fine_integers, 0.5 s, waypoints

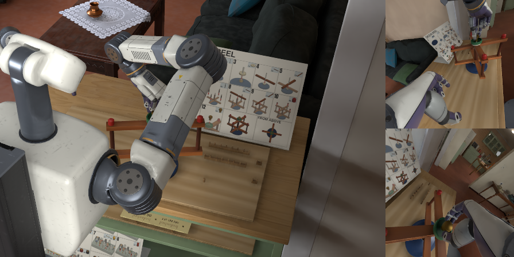R 491 -64 958, 0 0 -100, -1 -100 0, 24, tips 15 27 124, 24 65 125, 6 65 126, -10 42 56, -22 42 51. L 457 253 930, -21 -27 -94, -79 62 0, 46, tips 15 -5 125, 15 -89 126, 6 -43 74, -10 -40 66, -21 -39 59. Base. Camera -631 -614 1928, 72 28 -64, 40 -92 6
49106,-6368,95789,-31398,207,-25,2370,1469,2662,12442,2382,6541,12539,616,6524,12576,-1014,4241,5609,-2185,4201,5121,45666,25299,93041,12302,-25359,2143,4574,1497,-520,12455,1496,-8862,12593,636,-4326,7369,-983,-4037,6566,-2120,-3892,5925,0,0,0

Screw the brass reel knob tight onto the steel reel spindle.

49215,-6410,95741,-28609,-12903,19,3545,1466,2075,12440,2379,7091,12540,614,7268,12570,-1014,4041,6209,-2139,4040,5530,45674,25270,93042,12303,-25357,2139,4543,1496,-546,12456,1495,-8848,12594,637,-4327,7380,-992,-4055,6537,-2090,-3896,5928,0,9,1
